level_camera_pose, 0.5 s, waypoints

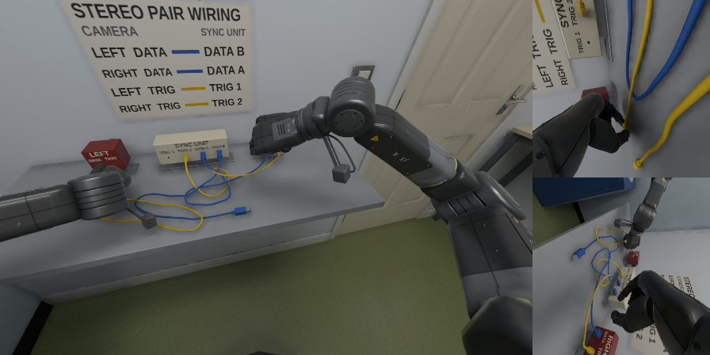R 4 261 398, -17 71 68, -97 0 -25, 10, tips 15 29 124, 15 65 125, 6 44 74, -10 40 66, -22 39 60. L -419 377 345, -80 60 5, -7 0 -100, 0, tips 15 -36 123, 16 -58 125, 7 -44 63, -10 -42 57, -22 -41 51. Base. Camera 393, 2 66 75, 100 -3 0
R501565350483571568403500475010t500500500i500500500m500500500r500500500l500500500 L395594336420560505493500400000t500500500i500500500m500500500r500500500l500500500 B500500500

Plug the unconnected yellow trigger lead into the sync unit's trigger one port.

R501565349483571568403500475010 L411585339428560533458500409000t501495499i501506498m500499500r500499499l500499499
